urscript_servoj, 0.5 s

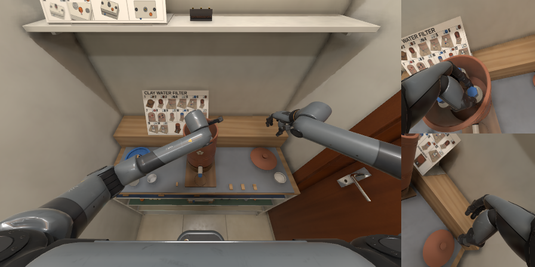R joints 24 84 -43 110 56 -40 28, 586 -374 366, 5 -10 -99, 96 27 2, 52, tips 17 12 124, 27 81 125, 6 81 124, -13 41 66. L joints 37 23 -54 101 19 -81 87, 568 -32 332, -8 -31 -95, -96 -25 16, 13, tips 17 -22 124, 25 -60 127, 6 -43 74, -13 -40 67. Torso joints 925. Base. Head 0 50. Camera 128 1 875, 64 0 -77, 0 -100 0
servoj([0.4261, 1.4667, -0.7470, 1.9216, 0.9719, -0.6924, 0.4866]) # right
rq_move(117) # right
set_thumb([0.017, 0.012, 0.124]) # right
set_index([0.027, 0.081, 0.125]) # right
set_middle([0.006, 0.081, 0.124]) # right
set_ring([-0.013, 0.041, 0.066]) # right
servoj([0.6539, 0.4055, -0.9454, 1.7569, 0.3237, -1.4221, 1.5201]) # left
rq_move(220) # left
set_thumb([0.017, -0.022, 0.124]) # left
set_index([0.025, -0.060, 0.127]) # left
set_middle([0.006, -0.043, 0.074]) # left
set_ring([-0.013, -0.040, 0.067]) # left
set_torso([0.925])
set_base([0.000, 0.000, 0.0000])
set_head([0.0000, 0.8725])

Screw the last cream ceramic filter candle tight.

servoj([0.4245, 1.4678, -0.7467, 1.9225, 0.9711, -0.6909, 0.4875]) # right
rq_move(116) # right
set_thumb([0.017, 0.013, 0.124]) # right
servoj([0.6982, 0.4855, -0.9406, 1.7490, 0.5531, -1.2512, 1.1735]) # left
rq_move(255) # left
set_thumb([0.018, -0.040, 0.119]) # left
set_index([0.023, -0.039, 0.118]) # left
set_middle([0.006, -0.043, 0.069]) # left
set_ring([-0.013, -0.041, 0.061]) # left
set_base([0.000, 0.000, -0.0006])
set_head([0.0027, 0.8724])
